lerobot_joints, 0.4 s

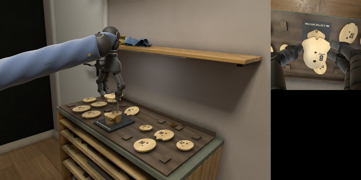R joints 34 1 26 78 -35 -113 -67, 878 -436 167, 2 0 -100, 22 98 0, 62, tips 0 -43 177, 15 42 178, -15 41 178. Torso joints 946. Base. Camera 193 -953 441, 83 47 -28, 50 -86 4
{"j1.pos": 34.4, "j2.pos": 1.5, "j3.pos": 26.1, "j4.pos": 78.5, "j5.pos": -35.5, "j6.pos": -113.1, "j7.pos": -67.2, "grip.pos": 41, "thumb_x.pos": 0.0, "thumb_y.pos": -43.2, "thumb_z.pos": 176.6, "index_x.pos": 15.2, "index_y.pos": 42.5, "index_z.pos": 178.1, "middle_x.pos": -15.2, "middle_y.pos": 40.8, "middle_z.pos": 177.8, "t1.pos": 946.0, "forward.pos": 0.0, "left.pos": 0.0, "turn_left.pos": 0.0}

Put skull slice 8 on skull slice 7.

{"j1.pos": 34.1, "j2.pos": 1.7, "j3.pos": 25.8, "j4.pos": 78.0, "j5.pos": -35.5, "j6.pos": -112.4, "j7.pos": -67.0, "grip.pos": 31, "thumb_x.pos": 0.0, "thumb_y.pos": -28.9, "thumb_z.pos": 174.3, "index_x.pos": 15.2, "index_y.pos": 30.6, "index_z.pos": 176.0, "middle_x.pos": -15.2, "middle_y.pos": 30.0, "middle_z.pos": 175.8, "t1.pos": 945.9, "forward.pos": 0.0, "left.pos": 0.0, "turn_left.pos": 0.0}
